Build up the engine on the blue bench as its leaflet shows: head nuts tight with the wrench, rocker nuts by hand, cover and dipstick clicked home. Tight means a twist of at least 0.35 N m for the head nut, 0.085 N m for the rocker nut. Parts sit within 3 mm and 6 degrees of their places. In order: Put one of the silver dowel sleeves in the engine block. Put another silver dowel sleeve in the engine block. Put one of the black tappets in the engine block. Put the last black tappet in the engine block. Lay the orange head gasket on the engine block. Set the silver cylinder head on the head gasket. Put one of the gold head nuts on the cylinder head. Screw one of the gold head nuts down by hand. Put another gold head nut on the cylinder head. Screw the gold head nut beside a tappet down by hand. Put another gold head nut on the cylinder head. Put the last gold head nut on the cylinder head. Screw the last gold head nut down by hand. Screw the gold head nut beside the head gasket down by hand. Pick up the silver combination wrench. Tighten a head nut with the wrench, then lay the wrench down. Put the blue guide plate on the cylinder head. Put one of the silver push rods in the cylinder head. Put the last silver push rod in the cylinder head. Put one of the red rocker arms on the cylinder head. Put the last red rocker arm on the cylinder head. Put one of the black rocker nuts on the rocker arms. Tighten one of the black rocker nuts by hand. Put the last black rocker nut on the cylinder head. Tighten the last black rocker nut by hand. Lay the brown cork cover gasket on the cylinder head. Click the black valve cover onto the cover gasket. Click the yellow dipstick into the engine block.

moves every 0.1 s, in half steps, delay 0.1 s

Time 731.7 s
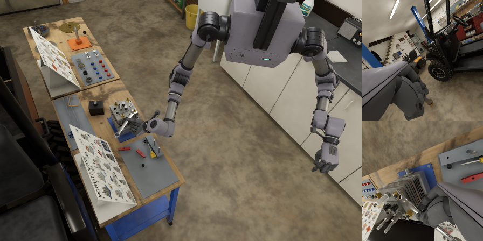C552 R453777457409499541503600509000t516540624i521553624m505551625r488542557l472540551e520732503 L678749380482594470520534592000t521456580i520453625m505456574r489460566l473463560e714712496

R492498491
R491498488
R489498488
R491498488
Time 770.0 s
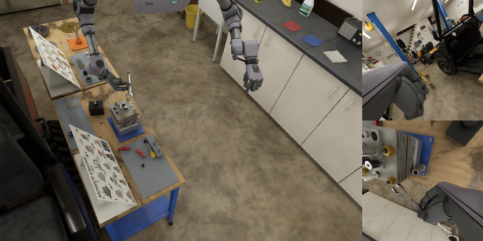C552 R444772524599505511496600492002t516545623i522563625m505561626r488542557l472540552e387677568 L604721471496594465481534592000t521456580i520453625m505456574r489460566l473463560e590684591

R511438530500492502500
R519452533504482507500
R522474528505476513500
R518488519506476519500
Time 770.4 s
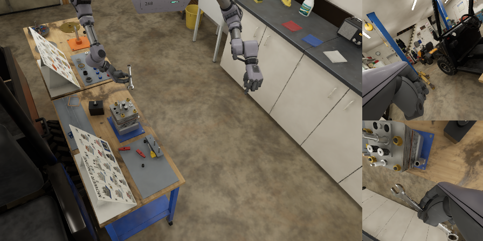C552 R446762530598508517493600493002t515545623i522563625m505561626r488542557l472540552e384668574 L604721471496594465481534592000t521456580i520453625m505456574r489460566l473463560e590684591

R505494513505478525500
R491496506506482529500
R484498501505486532500
R476498495503490532500
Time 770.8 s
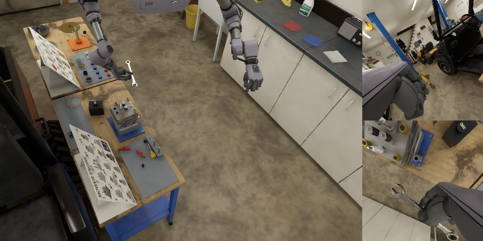C552 R447761534592524533477597495002t515545623i522563625m505561626r488542557l472540552e392669580 L604721471496594465481534592000t521456580i520453625m505456574r489460566l473463560e590684591

R472498492503492534500
R465498489504496536500
R463496488504498536500
R460494486502500536500
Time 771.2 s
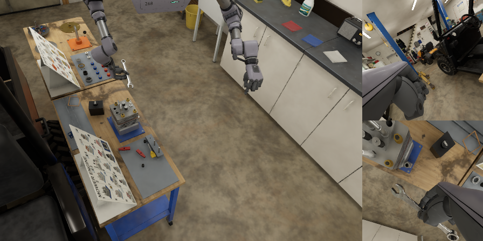C552 R441761533581544538454589496002t515545623i522563625m505561626r488542557l472540552e398670583 L604721471496594465481534592000t521456580i520453625m505456574r489460566l473463560e590684591

R456494485502502536500
R453494483499504535500
R454494485499506535500
R454492485499506535500
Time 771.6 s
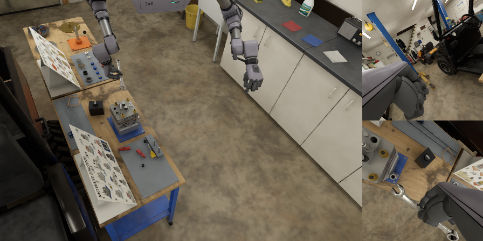C552 R431760530568563538433574497002t515545623i522563625m505561626r488542557l472540552e401671584 L604721471496594465481534592000t521456580i520453625m505456574r489460566l473463560e590684591

R452490484499508535500
R449488482497508535500
R448486485497508535500
R450486486497508535500t500503499
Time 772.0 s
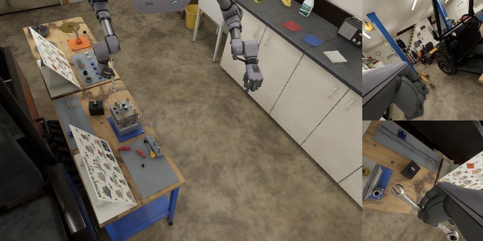C552 R421759526553578533417556501002t515544623i522563625m505561626r488542557l472540552e403673584 L604721471496594465481534592000t521456580i520453625m505456574r489460566l473463560e590684591

R450486484497508535500
R449486482495508534500
R447486483495508534500
R445486483493508534500
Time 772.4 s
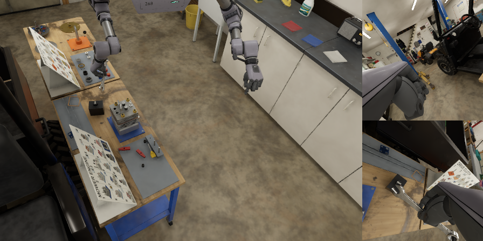C552 R410756523534590529406534505002t515544623i522563625m505560626r488542557l472540552e404674584 L604721471496594465481534592000t521456580i520453625m505456574r489460566l473463560e590684591

R447486481493506536500
R447486481493506536500
R446486479491506535500
R444486475491504535500
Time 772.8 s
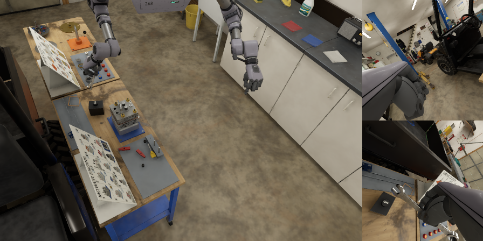C552 R398753519512597523401510509002t515544623i522562625m505560625r488542557l472540552e403676581 L604721471496594465481534592000t521456580i520453625m505456574r489460566l473463560e590684591

R441490474491502535500
R438492470491502535500
R436494471491500535500
R431496466489498535500
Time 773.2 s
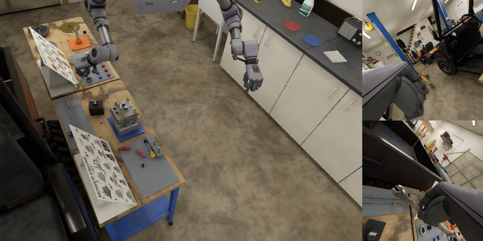C552 R385751513489598517401487511002t515544623i522562625m505560625r488542557l472540552e399678577 L604721471496594465481534592000t521456580i520453625m505456574r489460566l473463560e590684591

R430500462491496533500
R426500459493494532500
R428498458492492530500
R435498463493494526500
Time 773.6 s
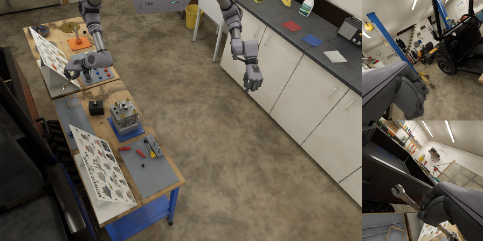C552 R369751505466594510407465511002t515544623i522562625m505560625r488542557l472540552e392680569 L604721471496594465481534592000t521456580i520453625m505456574r489460566l473463560e590684591

R442500467496494519500
R456498475497496515500
R470498484498496511500t501504499
R486500491
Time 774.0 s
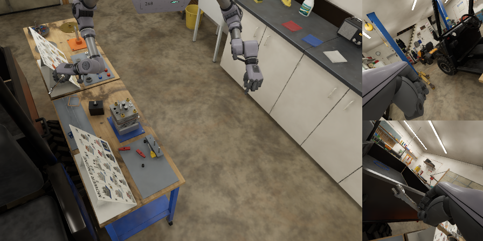C552 R356750498452588505413452508002t515544623i522562625m505560625r488542557l472540552e386680563 L604721471496594465481534592000t521456580i520453625m505456574r489460566l473463560e590684591

hold
hold
hold
hold
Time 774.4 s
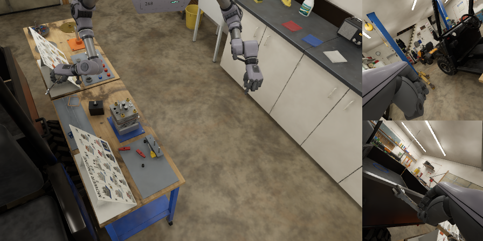C552 R354750497450587504414450508002t515543623i522562625m505560625r488542557l472540552e386681561 L604721471496594465481534592000t521456580i520453625m505456574r489460566l473463560e590684591

hold
Rm500498499 B503502494
B507506484
B512511471
B517515460
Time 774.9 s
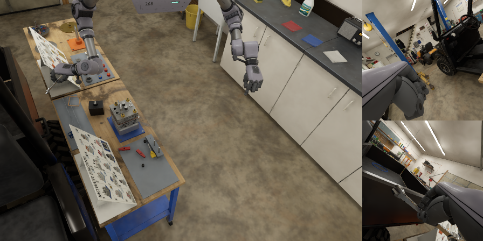C552 R354750499450587505414450509002t515543623i522562625m505560625r488542557l472540552e387681563 L604721468495594465483534593000t521456580i520453625m505456574r489460566l473463560e592684589

B522519449
B526522440
B530524433
R500498500 B533526426
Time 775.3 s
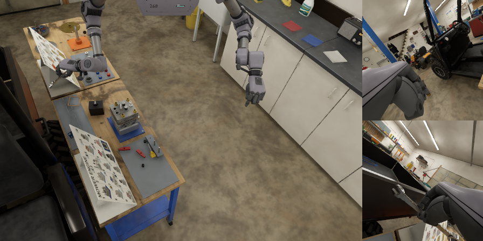C552 R358750511452587512416450521002t515543623i522562625m505559625r488542557l472540552e399680570 L601721447491594466496534594000t521456580i520453625m505456574r489460566l473463560e606685568

B535527421
B536528418
B536528418
B536528418
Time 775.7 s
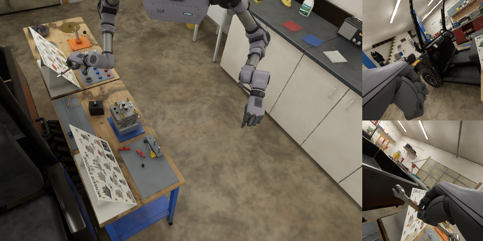C552 R368750529455587522422450539002t516543623i522562625m505559625r488542557l472540552e420680578 L590721413484594469516534593000t521456580i520453625m505456574r489460566l473463560e621685530

B534527422
B532526427
B529524433
B525521441
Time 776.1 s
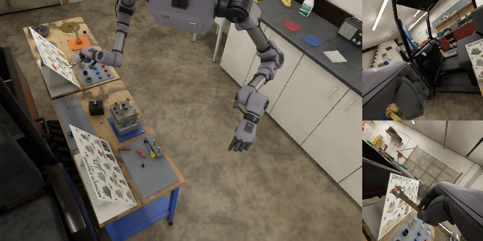C552 R381750546462587532433450556002t516543623i522562625m505559625r488542557l472540552e444680581 L572721382477594474537534587000t521456580i520453625m505456574r489460566l473463560e629685488

B522518449
Rm500499499 B518514459
B512510472
B506506483
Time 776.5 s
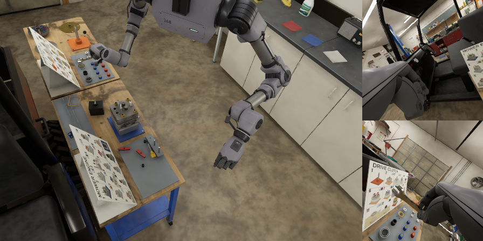C552 R392750554467587537443450565002t516543623i522562625m505559625r488542557l472540552e459680580 L555721364473594477550534580000t521456580i520453625m505456574r489460566l473463560e628685461

hold
hold
hold
hold
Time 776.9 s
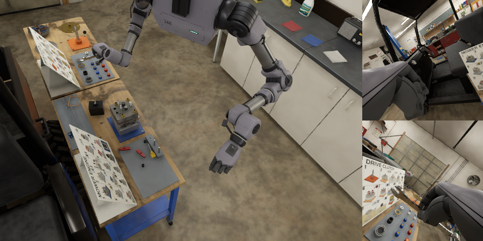C552 R394750557468587538445450567002t516544623i522562625m505560625r488542557l472540552e462680580 L552721361472594478552534578000t521456580i520453625m505456574r489460566l473463560e627684456

hold
R500500500 L500502500
R500508500e500508500 L500508500e500508500
R500518500e500520500 L500518500e500520500
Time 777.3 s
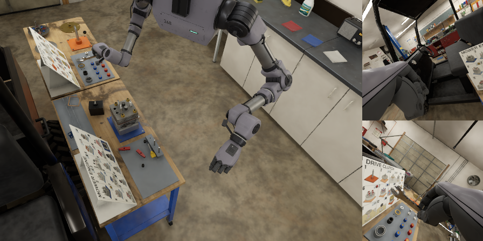C552 R394750557468587538445450567002t516544623i522562625m505560625r488542557l472540552e462680580 L552721361472594478552534578000t521456580i520453625m505456574r489460566l473463560e627684456

R500530500e498532502 L500532500e502532500
R500540500e500540500 L500542500e500542500
R500550500e503548497 L500550500e495550503
R500554500e503550495 L500552500e493550504
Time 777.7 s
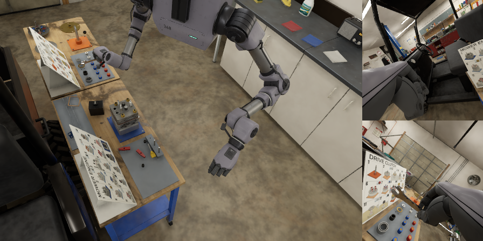C552 R394758557468587538445450567002t516544623i522562625m505560625r488542557l472540552e462686580 L552728361472594478552534578000t521456580i520453625m505456574r489460566l473463560e627690456

R500552500m500499500e503548495 L500552500e495550503
R500540500e500542500 L500542500e500544500
R500538500e498540502 L500540500e500542500
R500542500e498542502 L500542500e500544500
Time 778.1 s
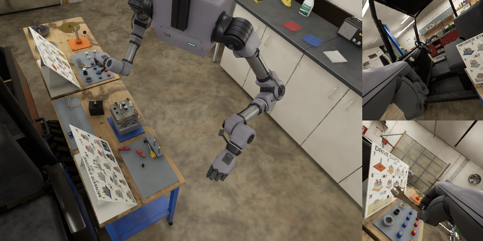C552 R394768556468587538445450567002t516544623i522562625m505560625r488542557l472540552e463696579 L552738361472594478552534578000t521456580i520453625m505456574r489460566l473463560e626700456

R500544500m500498499e500544500 L500546500e498544500
R500542500e498542500 L500542500e500544500
R500540500e498542500 L498542500e500542500
R500542500e500542500 L500544500e500544500
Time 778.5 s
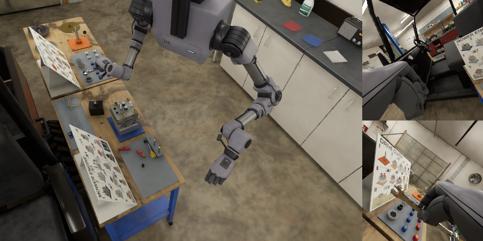C552 R394777556468587538445450567002t516544623i522562625m505560625r488542557l472540552e463705579 L552747361472594478552534578000t521456580i520453625m505456574r489460566l473463560e626709456

R500542500e500542500 L500544500e500544500
R500544500e500544500 L500544500e500544500
R500540500e498542502 L500540500e502542500
R500540500m500499500e498540502 L500540500e502540500
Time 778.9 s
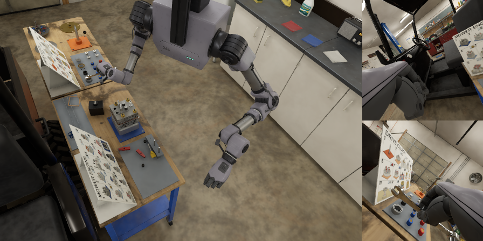C552 R394786556468587538445450567002t516544623i522562625m505560625r488542557l472540552e463714579 L552757361472594478552534578000t521456580i520453625m505456574r489460566l473463560e626719456

R500542500e500542500 L500544500e500544500
R500544500e500544500 L500544500e498544500
R500540500t501505498e498540500 L500540500e502542500
R500534500m500498499e497538505 L500534500e505538497
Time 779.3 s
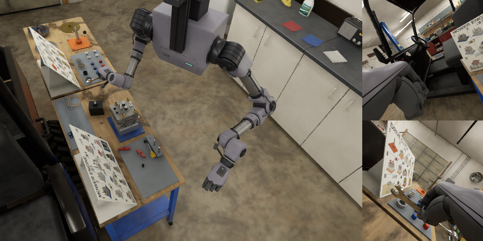C552 R394795557468587538445450567002t516544623i522562625m505560626r488542557l472540552e463723579 L552765361472594478552534578000t521456580i520453625m505456574r489460566l473463560e626727456

R500522500e493528508 L500524500e509528494
R500510500 L500512500
Rt500504499
hold
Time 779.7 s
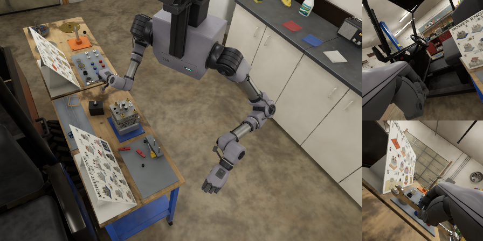C552 R394799557468587538445450567002t516544623i522562625m505560625r488542557l472540552e462729580 L552769361472594478552534578000t521456580i520453625m505456574r489460566l473463560e628733455

hold
hold
R498510500t501505498
R498520500498502498500
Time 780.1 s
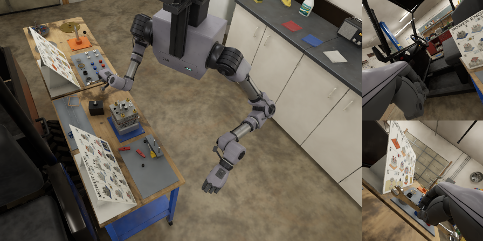C552 R394799557468587538445450567002t515544624i522562625m505560625r488542557l472540552e462729580 L552769361472594478552534578000t521456580i520453625m505456574r489460566l473463560e627733456

R498530498
R498536498496502499500
R498542498496502499500
R498542500496502499500
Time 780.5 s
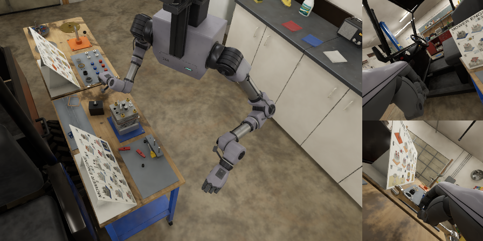C552 R394806556469588537445452569002t516544623i522562625m505560625r488542557l472540552e463732577 L552769361472594478552534578000t521456580i520453625m505456574r489460566l473463560e627733456

R498532500496502499500
R498520500
R498510500
R500506498
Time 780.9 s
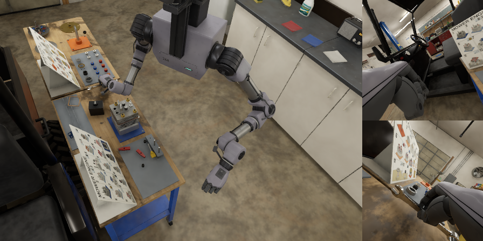C552 R393812556470589535446454570002t516544623i522562625m505560625r488542557l472540552e464735574 L552769361472594478552534578000t521456580i520453625m505456574r489460566l473463560e627733456

R500504498
R500506500
R500506502
R500506500
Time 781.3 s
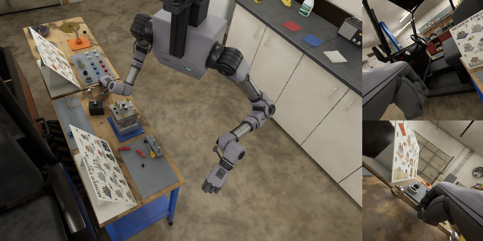C552 R393813556470589535446454570002t516544623i522562625m505560625r488542557l472540552e464736573 L552769361472594478552534578000t521456580i520453625m505456574r489460566l473463560e627733456

R500504500
hold
hold
hold
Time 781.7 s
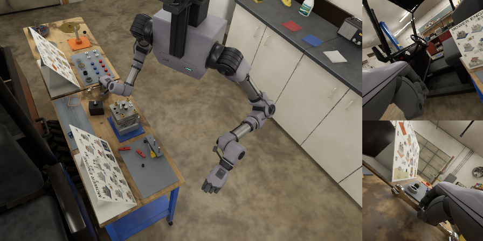C552 R393814556470589535446454570002t516544623i522562625m505560625r488542557l472540552e464736572 L552769361472594478552534578000t521456580i520453625m505456574r489460566l473463560e627733456

hold
hold
R500502502
hold
hold
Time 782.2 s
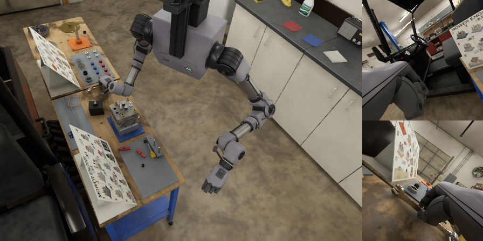C552 R393814556470589535446454570002t516544623i522562625m505560625r488542557l472540552e464736573 L552770361472594478552534578000t521456580i520453625m505456574r489460566l473463560e627733456

hold
R500500500t500502500i500499500m500499500
R500498500t500499500i500499500m500499500
R500496500i500501500m500501500
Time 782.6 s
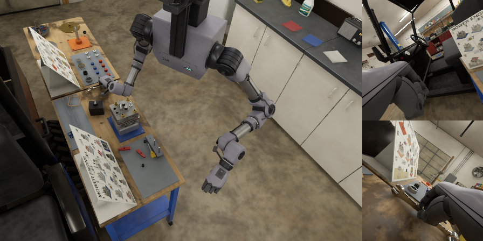C552 R393814556470589535446454570002t516544623i522563625m505560625r488542557l472540552e464736573 L552770361472594478552534578000t521456580i520453625m505456574r489460566l473463560e627733456

R500496500t500501500i500499500m500499500
R500494500t500501500i500500499m500500499
R502492498i500501500m500501500
Rt500497499i500504500m500504500
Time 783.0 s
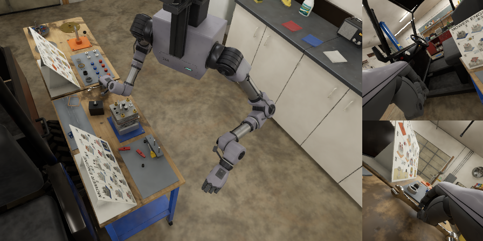C552 R393813556470589535446454570004t516543624i522563625m505561626r488542557l472540552e464736573 L552770361472594478552534578000t521456580i520453625m505456574r489460566l473463560e627733456

R502496498t500488499i501508500m500508500r500499503l500499502
Rt500482501i501511501m500509500r500499505l500499504
Rt499485501i501508501m500506500r500499506l500499505
Ri500503501m500502500r500499505l500499504
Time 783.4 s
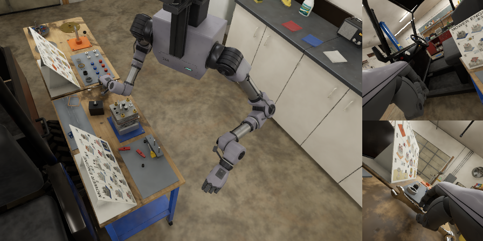C552 R394812556470589535446454570021t516533623i523570625m505568625r488541560l473539554e464736573 L552770361472594478552534578000t521456580i520453625m505456574r489460566l473463560e627733456

Ri500499500m500499500r500499504l500499503
Ri500498500m500499500
R498500502495500497500i500497500r500500501l500500501
R498498502491500494500l500500501
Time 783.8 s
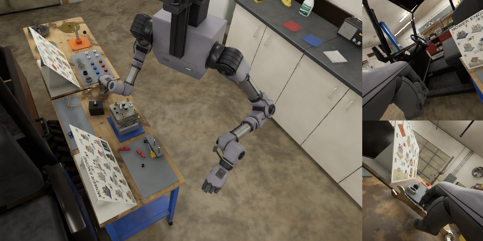C552 R394812556470589535446454570031t515525624i523573626m505569625r489540566l473538559e464736573 L552770361472594478552534578000t521456580i520453625m505456574r489460566l473463560e627733456

R495498505483500489500i500497500
R495498507479500486500
R495498507476500485500
R496498509476500485500
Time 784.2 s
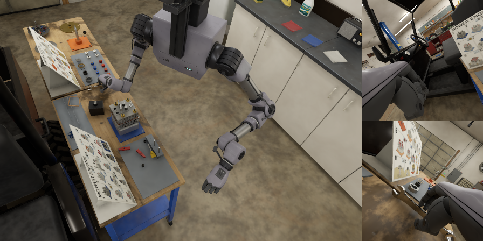C552 R393812556476594525443465574029t515525624i523570626m505569625r489540566l473538560e460730579 L552769361472594478552534578000t521456580i520453625m505456574r489460566l473463560e627733456

R495500507477500487500
R495500507477500487500
R497500505483500489500
R498498502488500492500
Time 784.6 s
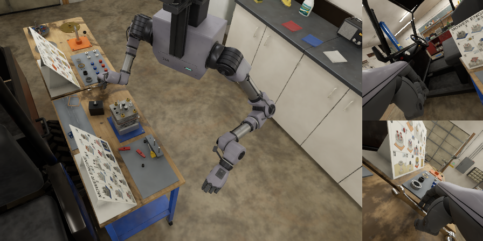C552 R393812557485598509440484579029t515525624i522569626m505569625r489540566l473538560e452719586 L552770361472594478552534578000t521456580i520453625m505456574r489460566l473463560e628733456

R502500498
R503500495
R504500491500500498500
R506500489
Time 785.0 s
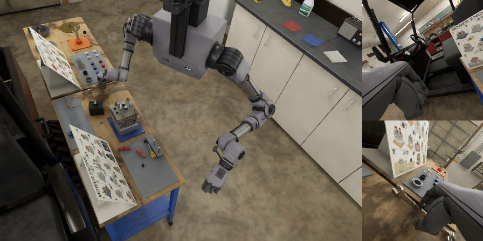C552 R393812557489599504440490579029t515525624i522569626m505569625r489540566l473538560e448715587 L552770361472594478552534578000t521456580i520453625m505456574r489460566l473463560e627733456

R506500489
R508500488
R508500488
R508502488
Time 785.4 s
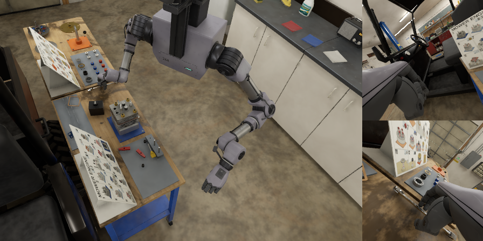C552 R394812555490599504440491579029t515525624i522569626m505569625r489540566l473538560e450717587 L552770361472594478552534578000t521456580i520453625m505456574r489460566l473463560e627733456

R506502491
R507500492
R505500495
R503500497
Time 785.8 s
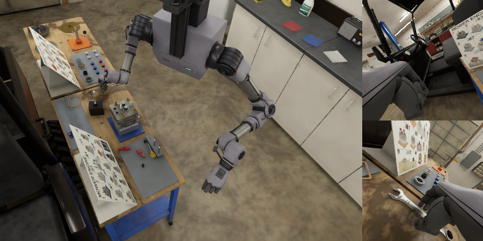C552 R396812553490599504440491579029t515525624i522569626m505569625r489540566l473538560e452719586 L552770361472594478552534578000t521456580i520453625m505456574r489460566l473463560e627733456

R500490498
R498478500
R498464500
R500456500
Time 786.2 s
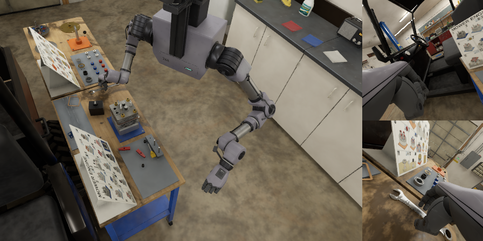C552 R396810552489599504440490579029t515525624i522569626m505569625r489540566l473538560e451717587 L552769361472594478552534578000t521456580i520453625m505456574r489460566l473463560e627733456

R500450500
R500454500
R500464500
R500476500
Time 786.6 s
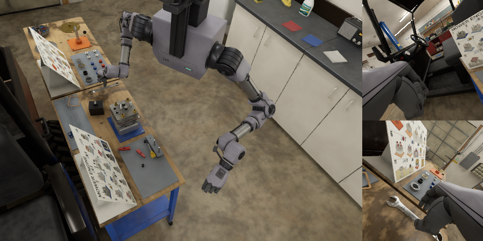C552 R396801552489599504440490579029t515525624i522569626m505569625r489540566l473538560e441706590 L552770361472594478552534578000t521456580i520453625m505456574r489460566l473463560e627733456

hold
hold
hold
hold
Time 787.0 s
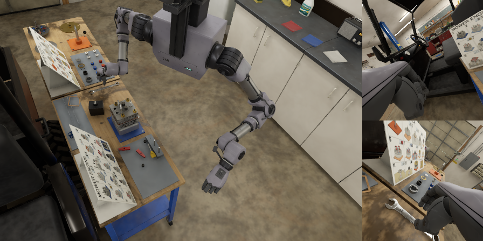C552 R396798552489599504440491579029t515525624i522569626m505569625r489540566l473538560e435701590 L552770361472594478552534578000t521456580i520453625m505456574r489460566l473463560e627733456

R487502486502494498500t500498500i500502500m500502500
R473508469503486493500t500494500i500505500m500505500
R454510448506478489500t500491500i501508500m500508500
R442510441509472484500t500489500i501510500m500510500
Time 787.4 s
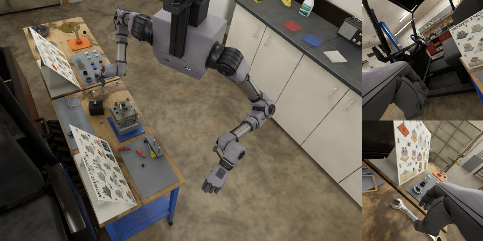C552 R392799548492600505435492575036t515521624i523573626m505573625r489540566l473538560e434703589 L552770361472594478552534578000t521456580i520453625m505456574r489460566l473463560e627733456

R437508436508468482500t500490500i501509500m500509500
R436506438509466484500t500494500m500506500
R440502441509468484500
R443500443508468482500
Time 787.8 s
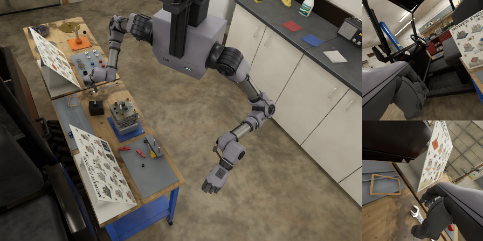C552 R380801536503599511419496558056t515511624i524583626m505583625r489540566l473538560e429710582 L552770361472594478552534578000t521456580i520453625m505456574r489460566l473463560e627733456

R446496446508468482500
R448494450509468484500
R451492453509468484500
R454490455508468482500
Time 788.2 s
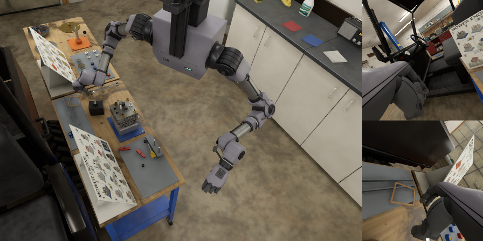C552 R369800525513597519408504538057t515511624i524583626m505583625r489540566l473538560e423716574 L552770361472594478552534578000t521456580i520453625m505456574r489460566l473463560e627733456

R454488459508468482500
R459488460508468482500
R463488463508468482500
R466488464506468480500
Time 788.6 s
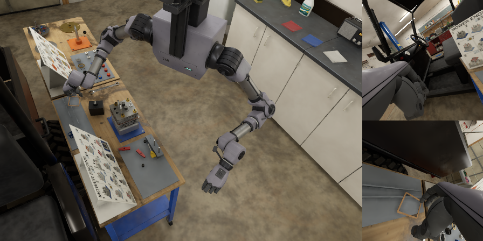C552 R361797517520594529403516517057t515511624i524583626m505583625r489540566l473538560e419720566 L552770361472594478552534578000t521456580i520453625m505456574r489460566l473463560e627733456

R467488468504468481500
R471488469504468481500
R475490471504468481500
R479492470502468481500
